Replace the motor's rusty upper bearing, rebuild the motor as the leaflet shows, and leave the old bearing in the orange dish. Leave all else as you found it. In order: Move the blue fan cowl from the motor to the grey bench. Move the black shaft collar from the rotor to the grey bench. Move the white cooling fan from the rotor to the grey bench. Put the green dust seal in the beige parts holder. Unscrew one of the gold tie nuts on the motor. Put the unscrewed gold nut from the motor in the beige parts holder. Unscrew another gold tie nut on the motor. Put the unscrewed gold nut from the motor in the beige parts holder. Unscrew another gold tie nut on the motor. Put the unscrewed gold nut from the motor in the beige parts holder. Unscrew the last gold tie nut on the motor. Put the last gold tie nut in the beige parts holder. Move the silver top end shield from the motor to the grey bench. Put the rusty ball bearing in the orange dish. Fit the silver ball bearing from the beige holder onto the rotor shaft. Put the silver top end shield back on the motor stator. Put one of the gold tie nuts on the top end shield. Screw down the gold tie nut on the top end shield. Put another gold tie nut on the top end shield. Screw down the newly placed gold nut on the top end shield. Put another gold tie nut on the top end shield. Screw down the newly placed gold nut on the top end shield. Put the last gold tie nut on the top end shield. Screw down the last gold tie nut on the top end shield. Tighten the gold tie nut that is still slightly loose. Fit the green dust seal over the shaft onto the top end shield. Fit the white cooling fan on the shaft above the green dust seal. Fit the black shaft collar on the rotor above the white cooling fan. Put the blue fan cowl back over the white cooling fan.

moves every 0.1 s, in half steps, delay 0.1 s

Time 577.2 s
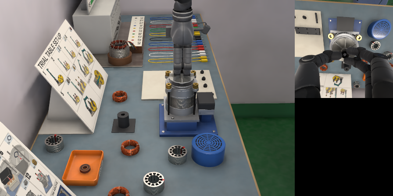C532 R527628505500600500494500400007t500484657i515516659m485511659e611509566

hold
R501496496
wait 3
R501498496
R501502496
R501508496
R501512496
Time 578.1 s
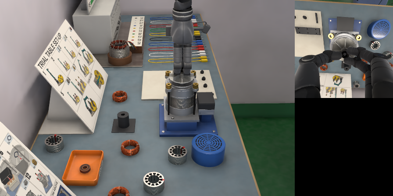C532 R527629505500600500494500400007t500484657i515516659m485511659e610509567

R503514497
R503514497
R503518497
R503522497
R503526497
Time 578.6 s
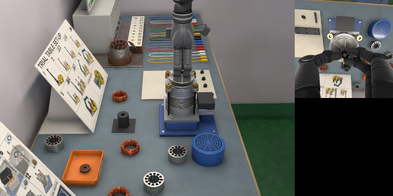C532 R527630505499600500494500400007t500483656i515515657m485510657e610511567

R503526497
hold
hold
R503518497
R503512497i500484495e498502499
R503506497
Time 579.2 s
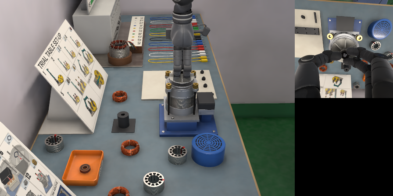C532 R527630505500600500494500400006t500484655i515516657m485509656e610510567

R503500497
R503496497
R503494497
Ri500482491
R502496494
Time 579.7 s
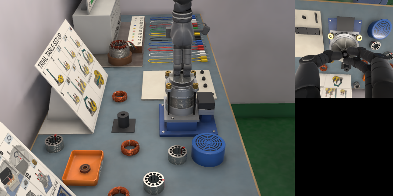C532 R527629506500600500494500400006t500484657i515517659m485509658e610510567

hold
hold
R501492496
R501488496
hold
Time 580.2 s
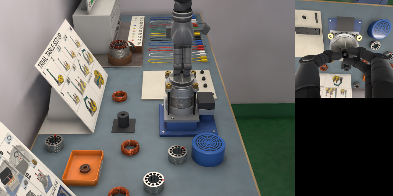C532 R527628505500600500494500400006t500484657i515517659m485509658e611509566

R503494497
hold
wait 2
R501498496
R501502496
R501508496
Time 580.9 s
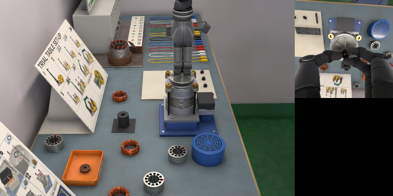C532 R527628505500600500494500400006t500484657i515517659m485509658e611509566

R501510496
R501512496
R501512496
R501516496
R501520496
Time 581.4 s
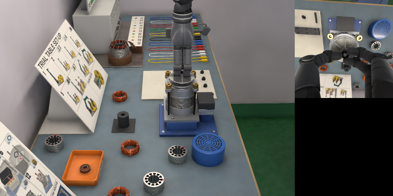C532 R527630505500600500494500400006t500484656i515516658m485508657e610510567

R503526497i500483493
R503528497
R503532497
hold
hold
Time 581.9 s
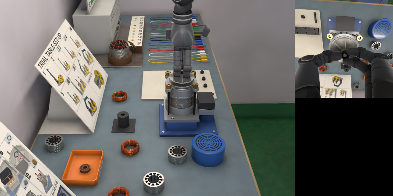C532 R527631505499600500494500400005t500484654i515516656m485507655e610511567

R503522497
R503516497e496504501
R503510497e498500499
R503502497
R503498497
R503494497
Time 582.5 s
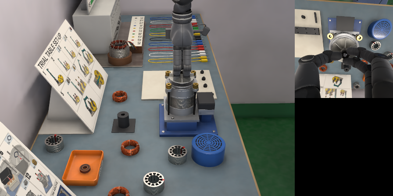C532 R527630505500600500494500400006t500484656i515517658m485508657e610510567

hold
hold
R504492495
R502488494
Ri500481490
